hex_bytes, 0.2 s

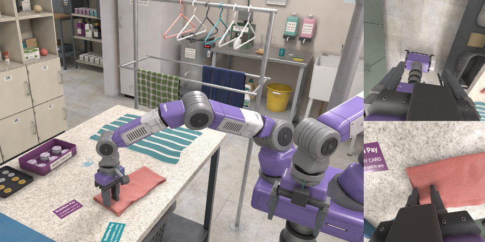R -208 738 878, 0 100 -1, 58 1 81, 29. L 295 525 577, 0 100 0, -89 0 45, 94. Camera 756, 2 43 90, 100 -5 0

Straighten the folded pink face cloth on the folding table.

8017FF7FC7EB80081DCC5800800800800800800000
